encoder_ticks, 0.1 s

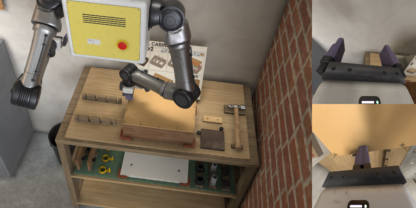R joints -12 20 -61 111 -1 -88 -28, 130 -50 138, 0 0 -100, -100 0 0, 0. L joints -54 7 19 140 36 -12 158, 249 342 391, 97 5 -22, 3 -100 -8, 94. Torso joints 610. Base. Camera -1106 -267 1416, 69 4 -73, 11 -99 5
1915,2278,1358,3316,2042,1042,1735,0,1435,2125,2259,3646,2458,1912,3841,94,610,0,0,2048

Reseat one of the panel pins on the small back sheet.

1914,2278,1357,3313,2040,1048,1736,0,1435,2125,2260,3647,2458,1912,3841,94,610,0,0,2048
